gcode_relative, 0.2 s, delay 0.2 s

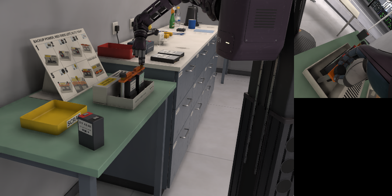R 292 -492 148, 0 1 -100, 24 97 1, 23, tips 13 21 104, 20 56 105, 5 57 105, -8 35 47, -18 35 43. Base. Camera 548 866 484, -19 -92 -35, -98 19 4

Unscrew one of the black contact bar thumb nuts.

G91 G1 X-0.2 Y0.8 Z1.3 A-0.4 B0.2 C-21.1 S36.7
M100 (thumb) 0.1 -3.2 0.1
M100 (index) 0.2 3.0 0.1
M100 (middle) 0.0 2.8 0.0
M100 (ring) 0.2 -0.3 2.8
M100 (little) -0.2 -0.9 2.0
